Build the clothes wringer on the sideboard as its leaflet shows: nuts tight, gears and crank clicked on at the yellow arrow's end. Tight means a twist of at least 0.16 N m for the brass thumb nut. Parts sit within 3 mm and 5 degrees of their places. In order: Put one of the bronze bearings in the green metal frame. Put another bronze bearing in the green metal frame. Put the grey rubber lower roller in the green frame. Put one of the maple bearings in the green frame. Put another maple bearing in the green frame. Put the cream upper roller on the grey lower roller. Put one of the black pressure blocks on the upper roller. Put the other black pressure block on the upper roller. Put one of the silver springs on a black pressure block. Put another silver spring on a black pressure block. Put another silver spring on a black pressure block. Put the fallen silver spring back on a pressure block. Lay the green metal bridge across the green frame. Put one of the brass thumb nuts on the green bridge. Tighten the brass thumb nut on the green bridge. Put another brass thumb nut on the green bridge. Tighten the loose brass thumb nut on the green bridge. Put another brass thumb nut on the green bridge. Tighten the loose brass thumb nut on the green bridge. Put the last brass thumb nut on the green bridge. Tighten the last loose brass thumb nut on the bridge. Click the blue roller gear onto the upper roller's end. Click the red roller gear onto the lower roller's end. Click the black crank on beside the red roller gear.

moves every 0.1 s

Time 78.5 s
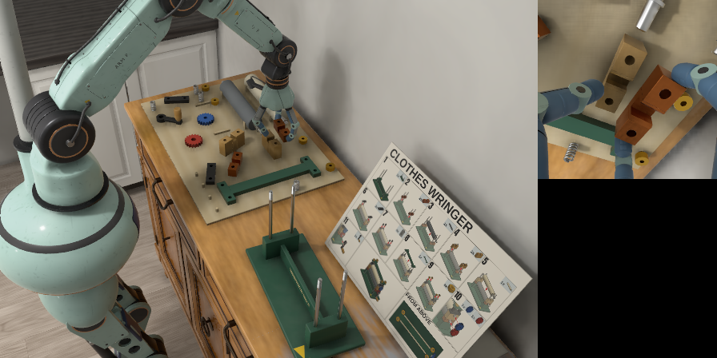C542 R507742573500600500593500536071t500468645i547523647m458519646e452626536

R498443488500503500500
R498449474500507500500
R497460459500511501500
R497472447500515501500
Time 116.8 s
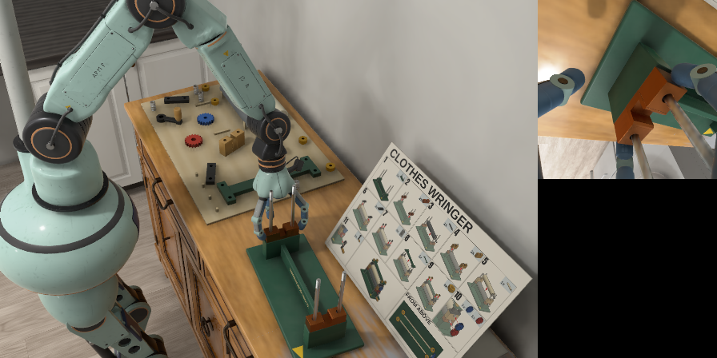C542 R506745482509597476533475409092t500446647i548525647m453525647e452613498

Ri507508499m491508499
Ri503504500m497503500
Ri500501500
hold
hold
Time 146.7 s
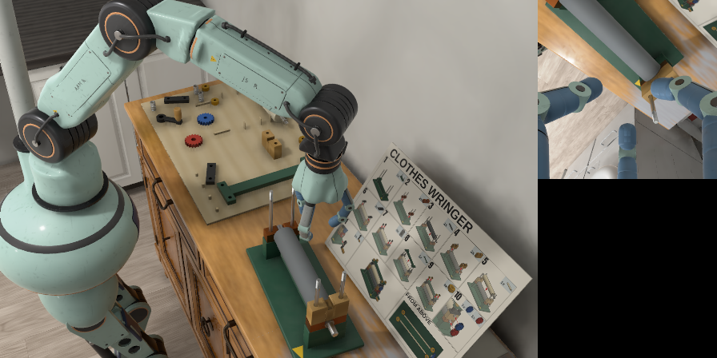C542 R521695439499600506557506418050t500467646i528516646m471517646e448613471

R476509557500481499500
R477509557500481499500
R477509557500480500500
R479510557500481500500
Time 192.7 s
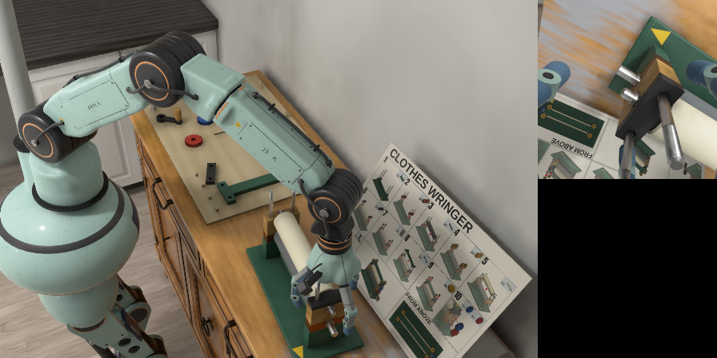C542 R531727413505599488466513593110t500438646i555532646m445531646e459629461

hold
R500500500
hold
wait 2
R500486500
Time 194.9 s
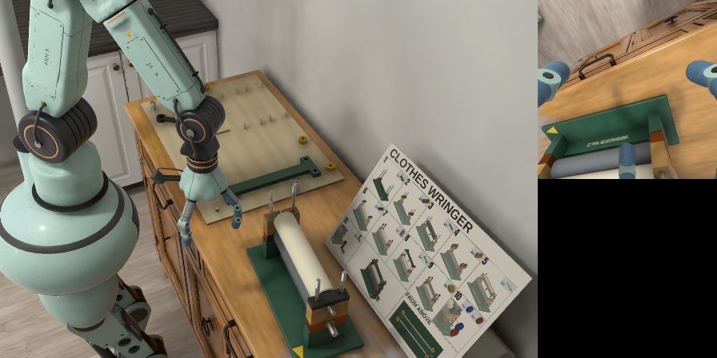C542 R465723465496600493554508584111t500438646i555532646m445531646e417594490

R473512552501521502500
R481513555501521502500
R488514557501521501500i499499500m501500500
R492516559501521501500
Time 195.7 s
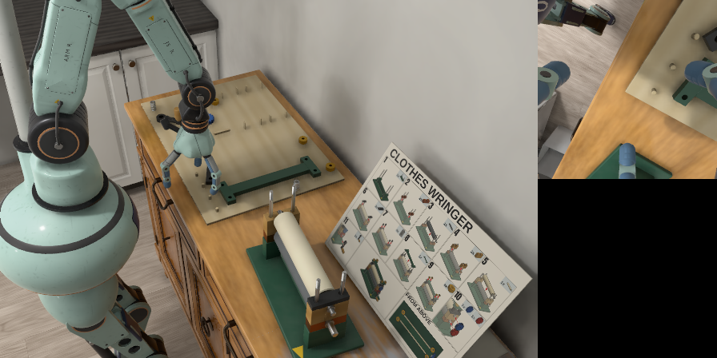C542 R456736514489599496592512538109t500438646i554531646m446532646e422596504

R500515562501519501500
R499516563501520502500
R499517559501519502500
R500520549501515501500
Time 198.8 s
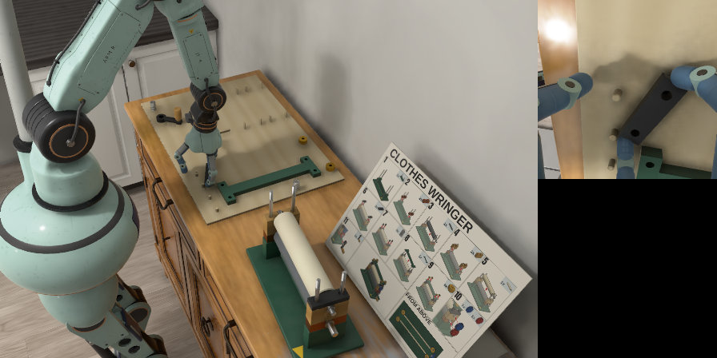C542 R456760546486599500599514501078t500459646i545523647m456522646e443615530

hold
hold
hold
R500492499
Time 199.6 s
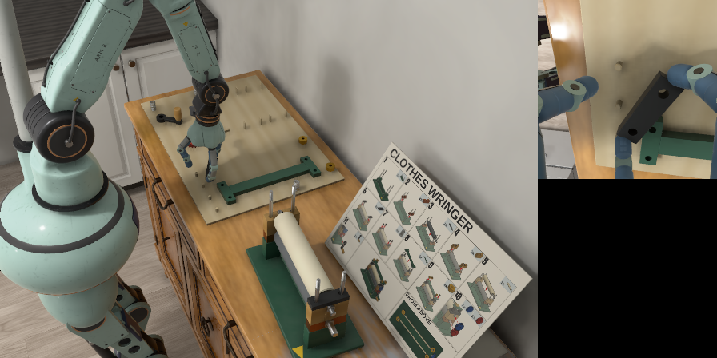C542 R460750541487599501599513491074t500463645i545521647m456520646e438608522

R531463460499521499500
R533464458499522499500
R533466457499523500500
R533466457499524500500
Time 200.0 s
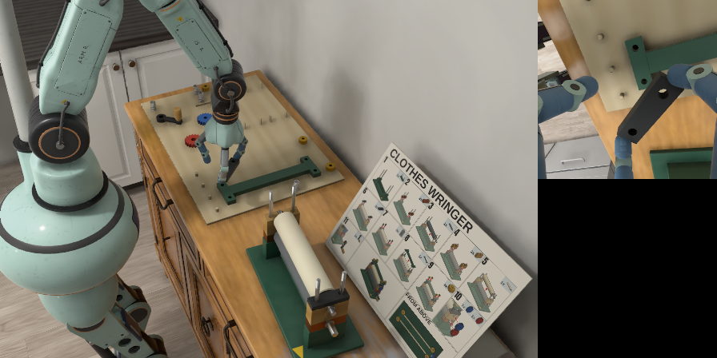C542 R474734523489599505590512459074t500463645i545521647m456520646e432601507

R533465458500524500500
R533465458500523500500
R533465459499523500500i487498499
R534464460499523500500
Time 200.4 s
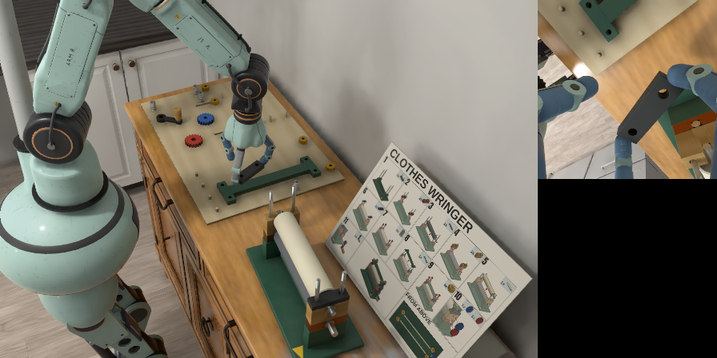C542 R488718504492599509570513430074t500463645i545521647m456520646e428598499

R535464459500523500500m513498499
R533466461500522501500
R530469463500520501500
R524480471500516501500
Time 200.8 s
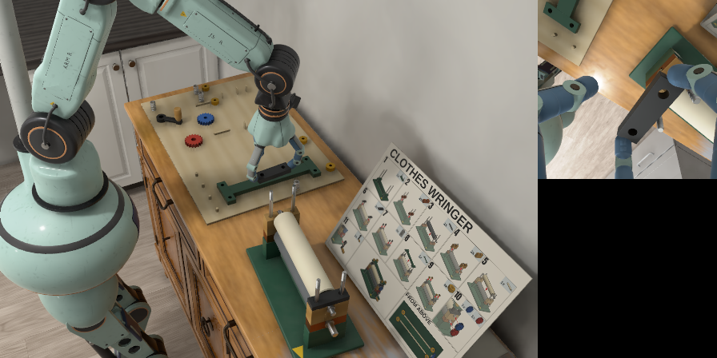C542 R502703487494599513544514411074t500463645i545521647m456520646e431599493

R517493479500512500500
R510505488500507500500
R503511495
R501508499
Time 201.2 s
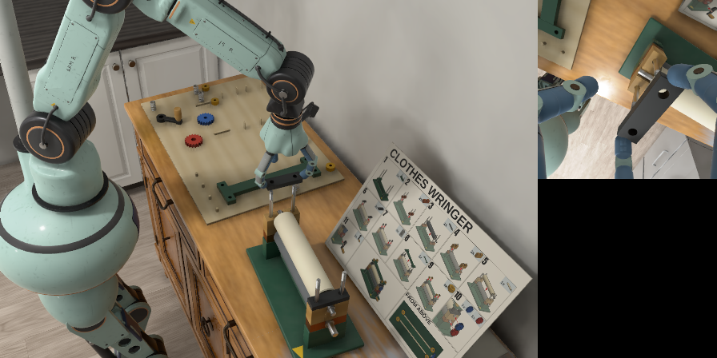C542 R507704481495599514533515407074t500463645i545521647m456520646e435602490

R500503501
hold
hold
R499506501497500499500
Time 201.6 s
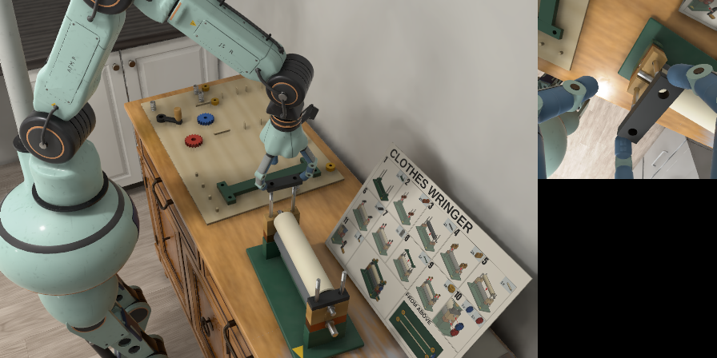C542 R507704481495599514533515407074t500463645i545521647m456520646e435602490

R498511502495501498500
R498511502
R499509501
hold
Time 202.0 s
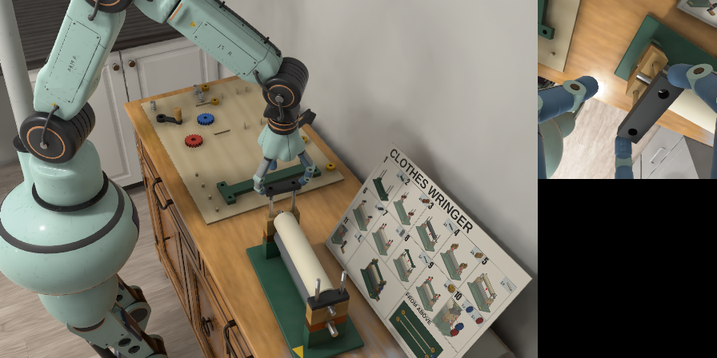C542 R506709482497600509532510406074t500463645i545521647m456520646e435602491

hold
hold
R500508500
R500515500
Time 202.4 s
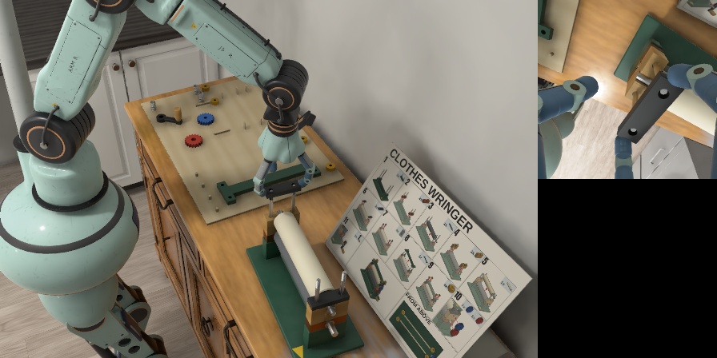C542 R506711482497600509532510406074t500463645i545521647m456520647e436602491

R500514500
R500510500500499499500t500499500
R499506500
hold
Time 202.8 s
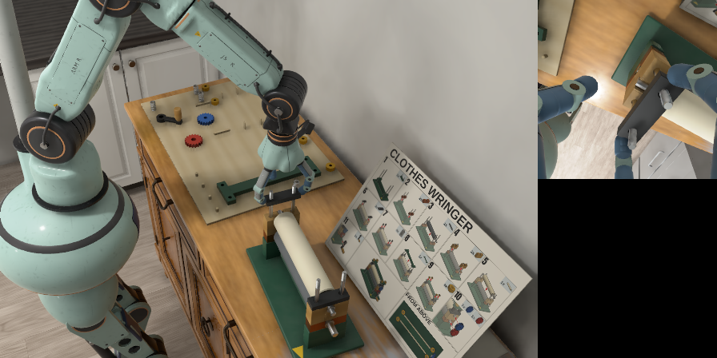C542 R506715482497600509533510406075t500462645i545521647m456520647e438603490

Rt500501500
Rt500501500
R500501500
R500510500501501501500
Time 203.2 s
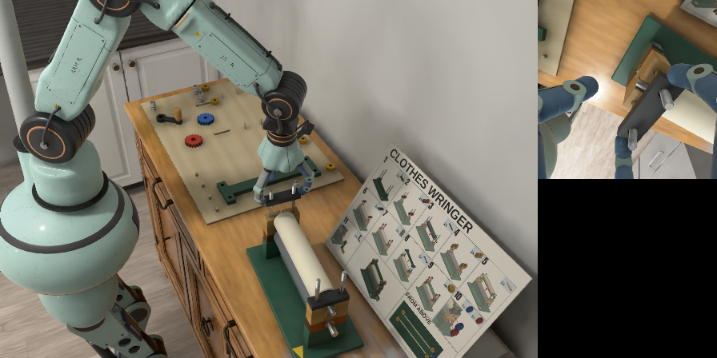C542 R506716482497600509533510406074t500463645i545521647m456520647e438603490

R501518500502501502500
R501520499
R501516500t500499500
R500513500i487498499m512498499
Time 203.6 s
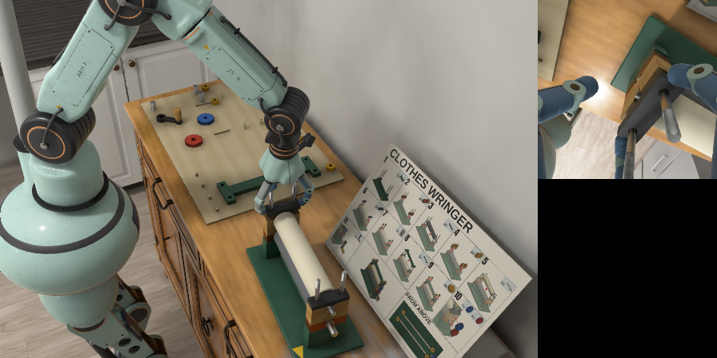C542 R507724482496599511532512406075t500463645i545521647m456520647e443606489

R500511500499500500500
R500507500
Rt500501500m513498499
hold
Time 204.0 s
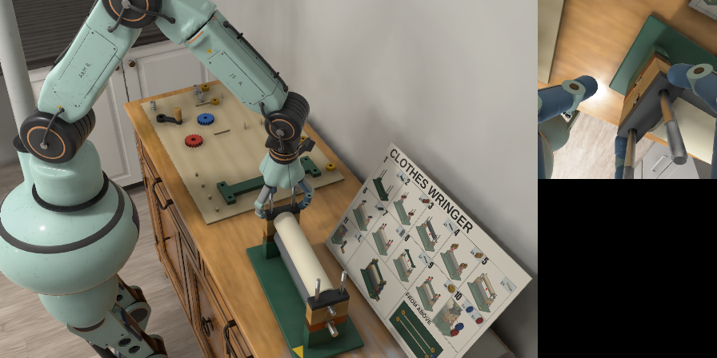C542 R507726482496599510532511406075t500462645i545521647m456520647e445608489

hold
Rt500498500i489498499m510498499
Rt500488501i497502500m502503500
Rt500478501i507508500m492508500
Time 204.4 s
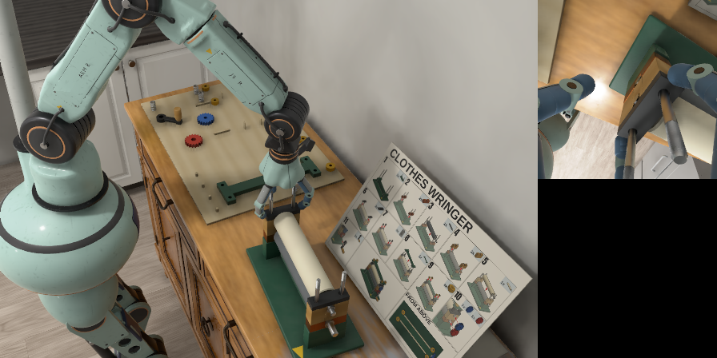C542 R507726482496599510532511406080t500456646i546521647m455521647e445608489

Rt500477501i510510500m489510500
Ri510510499m489511499
Ri505505500m494506500
Rm499502500
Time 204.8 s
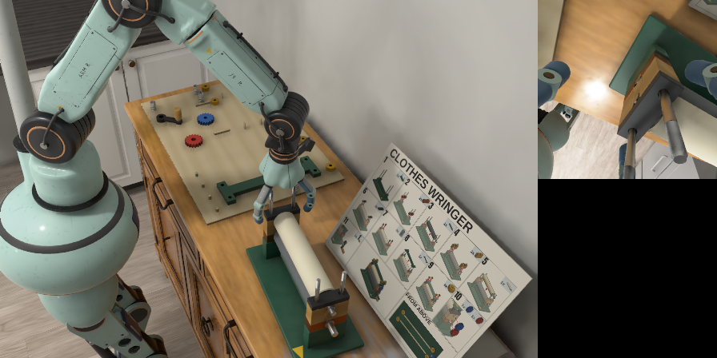C542 R507726482496599510532511406111t500437647i555532647m445532647e445608489

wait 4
R500499500
hold
R500499500
hold
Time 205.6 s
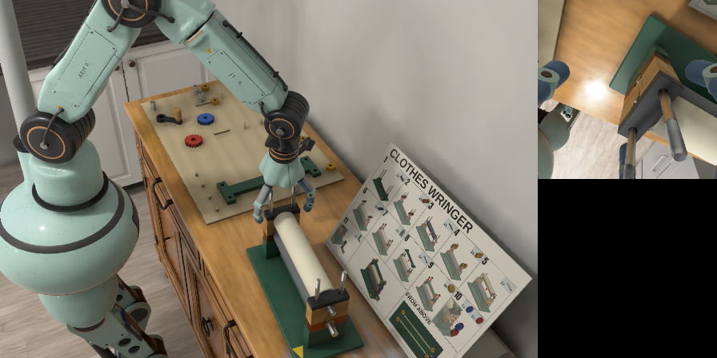C542 R507726482496599510532511406111t500437647i555532647m445532647e444607489

hold
hold
R499490503499500499500
R496483507
R490489518499499499500
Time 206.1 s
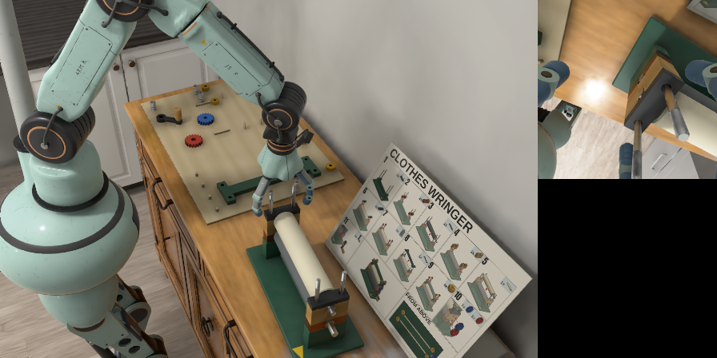C542 R506722484497600509533510406111t500437647i555532647m445532647e441605490

R486500529498498499500t500505500i497498500m504498500
R490508540497498499500
R497513548497498499500t500510500i492495500m509495500
R508516552497498499500t500509500i490495500m510494500
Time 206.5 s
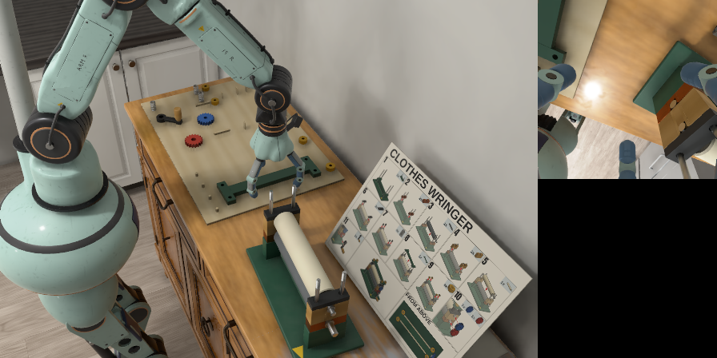C542 R503726502498600504536505407097t500444647i550529647m451528647e439604498

R518518552497498499500i490495500m510494500
R526519548498499499500t500505500i490494500m510494500
R529520545499499499500t500504500i490494500m510494500
R529522541499499498500t500505500i490494500m510494500
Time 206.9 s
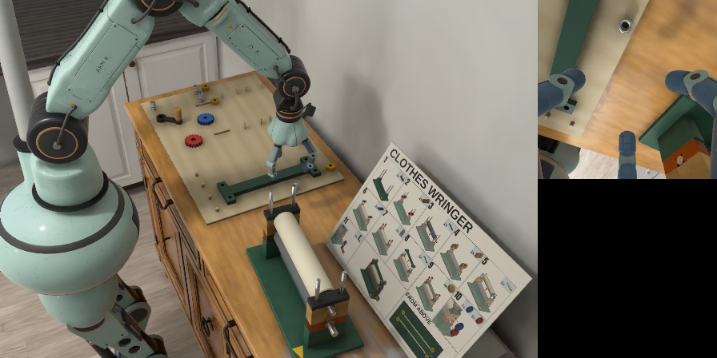C542 R514734523499600500538501407074t500451647i538522647m463521647e449612508

R526524534499499498500t500511500i489494500m510494500
R517530523t500512500i489494500m511494500
R509534511t500512500i489494500m511494500
R503529503t500512500i490494500m510495500
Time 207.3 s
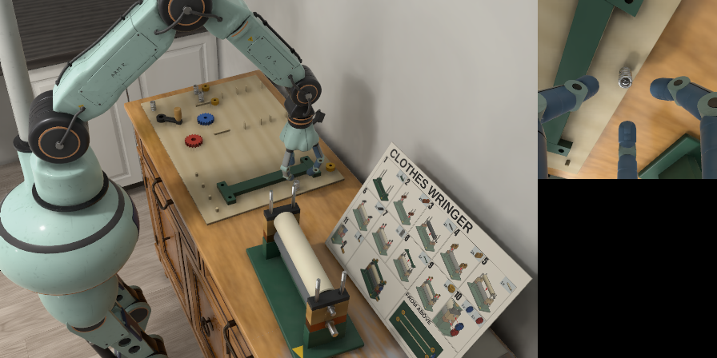C542 R520747531500600499538499408047t500465647i526515647m475514647e459623515

R501518499t500512500i495497500m505497500
R500508499t500503500i498498499m502499499
Rt500504498i493496497m507496497
Rt500504500i498499500m501499500
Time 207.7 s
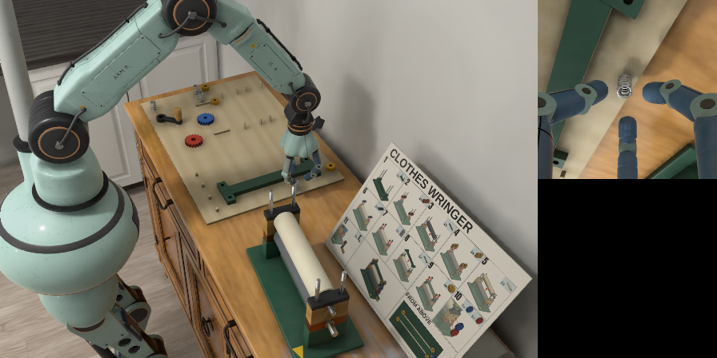C542 R520750531500600500538500408032t500473646i519511646m481511645e461625516

Rt500504499i497498499m503498499
Rt500506499i495497498m505497498
R500502500t500499500i501500500m499501500
R499511501500499500500t500502499i497498499m502499499
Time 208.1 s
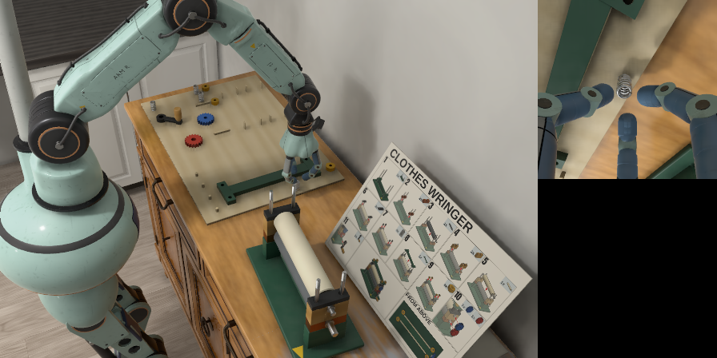C542 R520751531501600500538500408025t500477646i517510645m484510645e461626516

R498520501t500498501i503502502m496502502
R499520501t500502500i497499500m502499500
R501515501t500502501i499500501m501499501
R501508501500500500500t500510501i495497501m507496501
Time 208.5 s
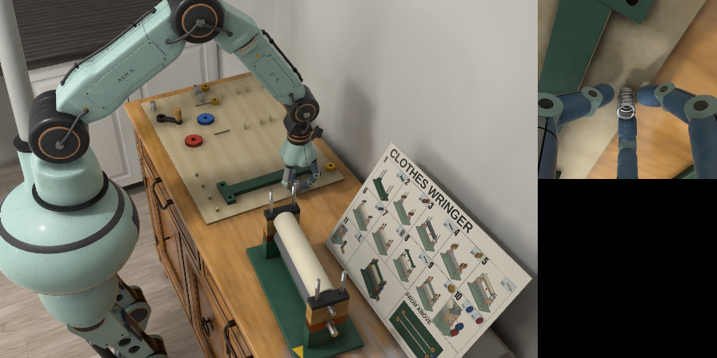C542 R520759532500600500539500408023t500479646i516509646m484509646e465630517

Rt500510501i498498501m504498501
Rt500505500i497498500
Rt500501499m501499499
Rt500504498i493496497m507496497
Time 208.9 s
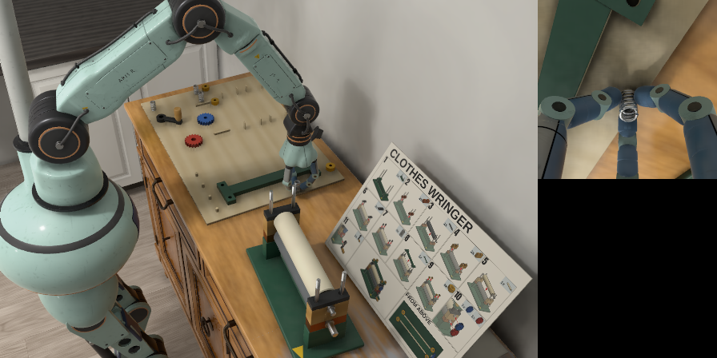C542 R520759532500600500539500408014t500485646i514508647m487507646e465631517

Rt500509496i488493494m512493494
Rt500511495i486492492m514492493
hold
Rm512493493
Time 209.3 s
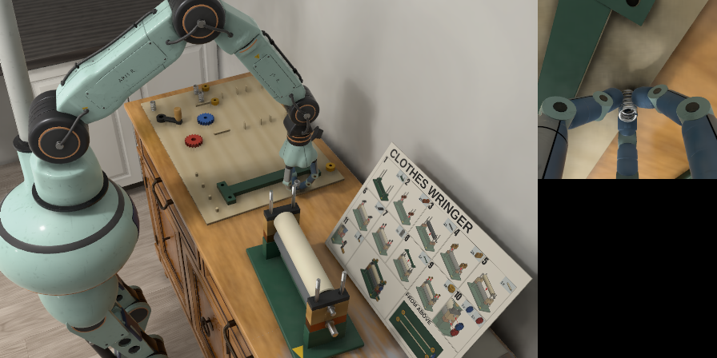C542 R520759532500600500539500408010t500487646i512506646m489506646e465631517

hold
hold
R500492500
R500481500
R499467500
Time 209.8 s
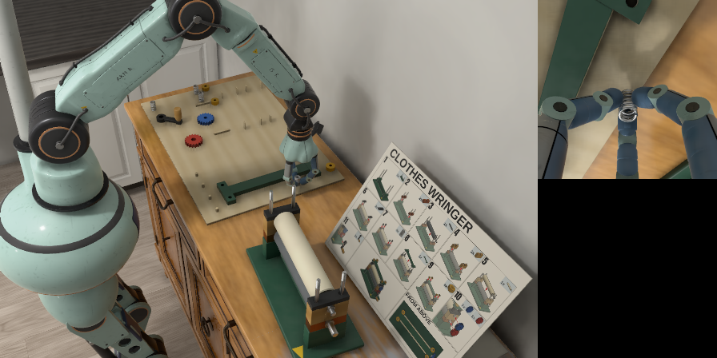C542 R520753532500600500539500408010t500487646i512506646m489506646e463628517

R498455500
R499445501
R500440500
R500441492
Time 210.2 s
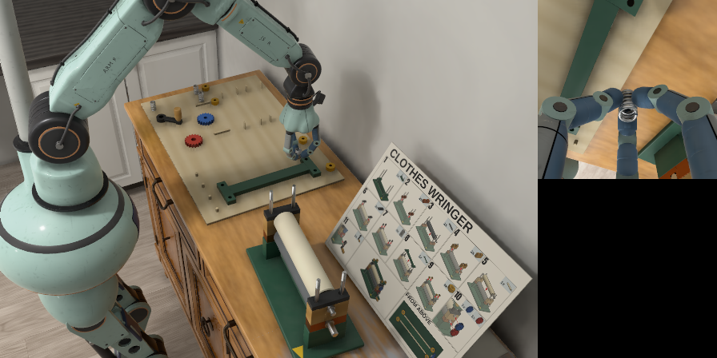C542 R520729532501600500539500408010t500487646i512506646m489506646e453616514

R501447480
R502457465
R502470452500501501500
R502481444
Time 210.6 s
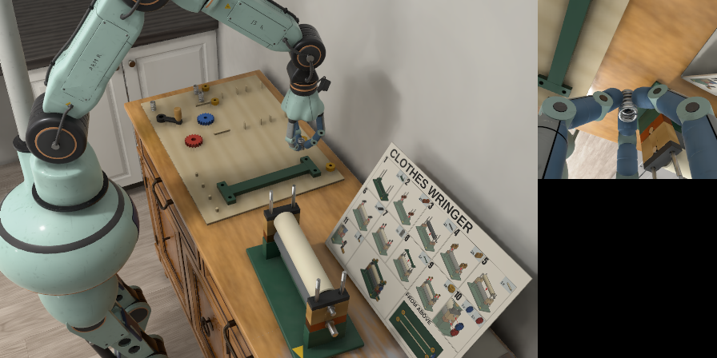C542 R520712515501600500538500408010t500487646i512506646m489506646e445608506

R502487440
R503490440499501501500
R503490439
R503491439499501500500
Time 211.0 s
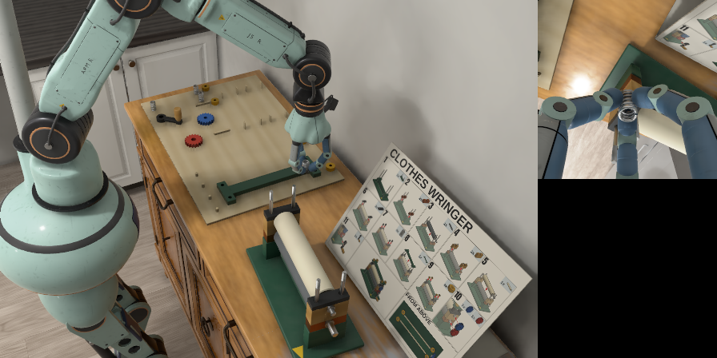C542 R521707488500600500537500407010t500487646i512506646m489506646e444607496

R503490438
R502491438
R502491439499501500500
R503492440
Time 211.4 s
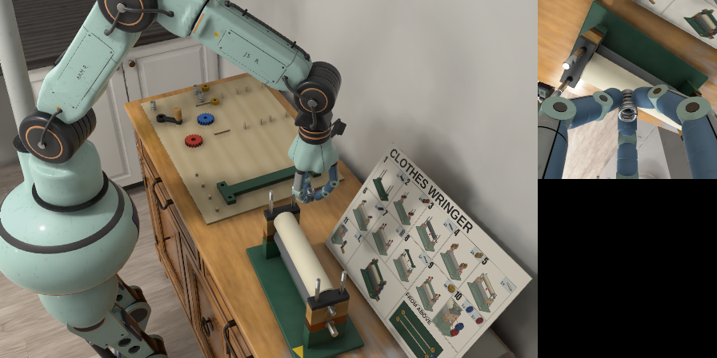C542 R522703461500600500536500407010t500487646i512506646m489506646e444608485

R503492439
R503491439500501500500
R502491440
R501491441499501500500i487494493m512493493
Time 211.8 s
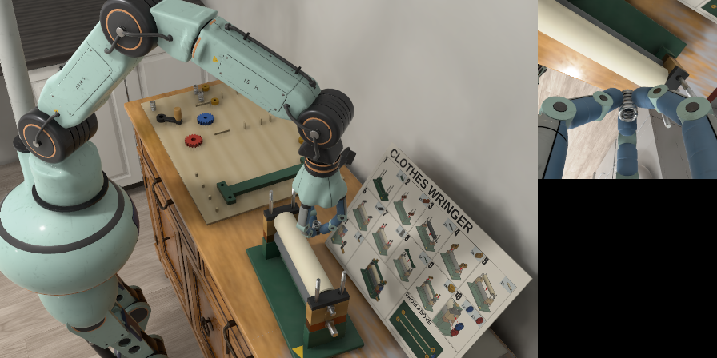C542 R523699434500600501535501406010t500487646i512506646m489506646e448613473

R501493444
R502500455499501500500
R503507467
R502511484
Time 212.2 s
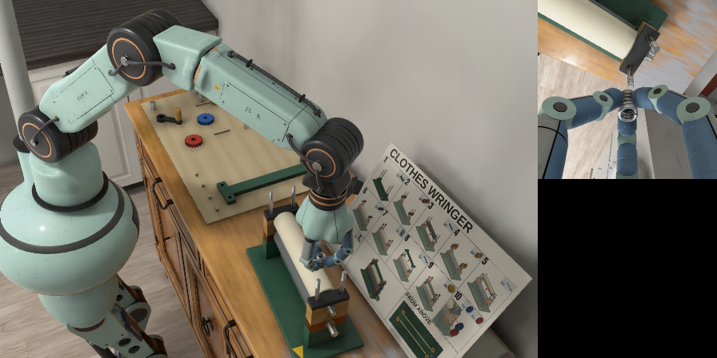C542 R524700417500600500534501406010t500487646i512507646m489506646e451620463

R501512495
R500508500
hold
hold
hold
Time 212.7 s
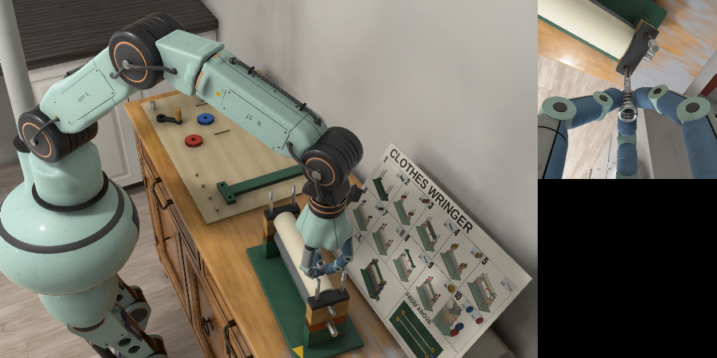C542 R524703416500600500534500406010t500487646i512507646m489506646e452621462

R500507500502500501500
R499514499503500502500
R499515499i488493494
R499510500501500501500
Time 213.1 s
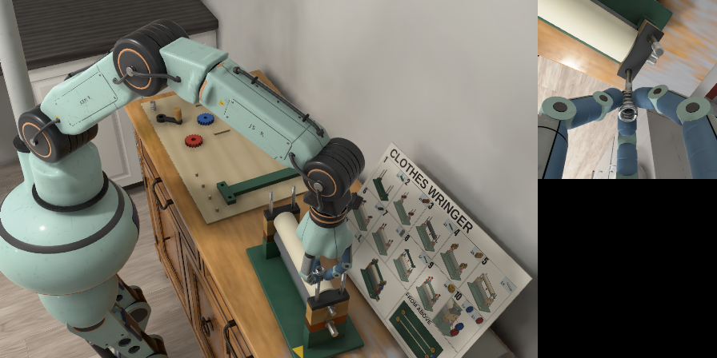C542 R523707416498600503534503406010t500487646i512507646m489506646e454624460

R500505501
R500502500
hold
hold
